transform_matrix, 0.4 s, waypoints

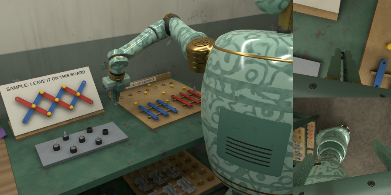R 344 -201 332, 0 0 -100, 0 -100 0, 110. L 38 635 92, 10 26 -96, 93 -37 0, 7. Base. Camera -804 -140 628, 74 53 -42, 57 -82 -3
right matrix: 1.000 0.000 -0.002 0.344 0.000 -1.000 0.001 -0.201 -0.002 -0.001 -1.000 0.332; gripper: 0.110
left matrix: 0.355 0.929 0.104 0.038 0.893 -0.370 0.256 0.635 0.276 0.002 -0.961 0.092; gripper: 0.007
base: 0.000 0.000 0.000

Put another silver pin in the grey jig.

right matrix: 1.000 0.000 -0.001 0.344 0.000 -1.000 0.000 -0.201 -0.001 0.000 -1.000 0.332
left matrix: 0.353 0.930 0.098 -0.099 0.894 -0.366 0.257 0.633 0.275 -0.003 -0.961 0.090; gripper: 0.006
